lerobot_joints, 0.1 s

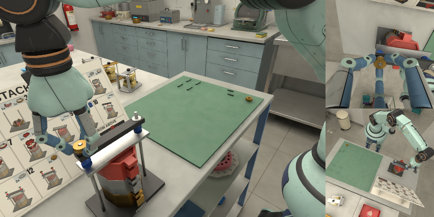R joints -54 37 55 -6 83 166, 364 493 226, 0 0 -100, -37 -93 0, 23, tips 0 -18 146, 16 10 146, -19 10 146. Torso joints 280. Base. Camera 49 588 476, 59 -61 -53, -74 -67 -5
{"j1.pos": -54.5, "j2.pos": 37.2, "j3.pos": 55.0, "j4.pos": -6.3, "j5.pos": 83.2, "j6.pos": 166.5, "grip.pos": 16, "thumb_x.pos": 0.0, "thumb_y.pos": -17.7, "thumb_z.pos": 146.2, "index_x.pos": 16.5, "index_y.pos": 9.7, "index_z.pos": 146.0, "middle_x.pos": -19.4, "middle_y.pos": 10.0, "middle_z.pos": 146.1, "t1.pos": 280.0, "forward.pos": 0.0, "left.pos": 0.0, "turn_left.pos": 0.0}

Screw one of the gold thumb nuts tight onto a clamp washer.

{"j1.pos": -54.4, "j2.pos": 37.2, "j3.pos": 54.8, "j4.pos": -6.3, "j5.pos": 83.3, "j6.pos": 165.9, "grip.pos": 6, "thumb_x.pos": 0.0, "thumb_y.pos": -14.7, "thumb_z.pos": 145.2, "index_x.pos": 12.5, "index_y.pos": 8.7, "index_z.pos": 145.0, "middle_x.pos": -15.3, "middle_y.pos": 9.0, "middle_z.pos": 145.0, "t1.pos": 280.0, "forward.pos": -0.2, "left.pos": 0.0, "turn_left.pos": 0.0}
